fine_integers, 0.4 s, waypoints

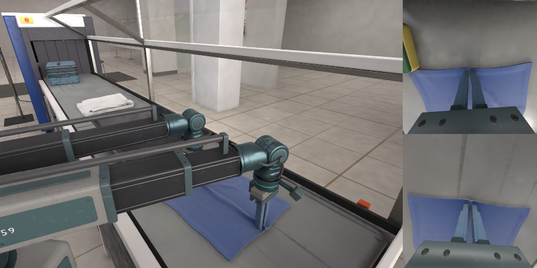R 365 -710 15, 0 0 -100, -78 63 0, 8. L 549 -489 15, 0 -1 -100, 78 -63 0, 6. Camera -138 -611 529, 90 13 -42, 13 -99 -1
36489,-71021,1523,-13476,28367,-10,777,54862,-48891,1539,28315,13505,-44,622

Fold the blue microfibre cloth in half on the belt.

36538,-71131,1537,-13305,28011,-727,796,54832,-48947,1572,27892,13303,547,708
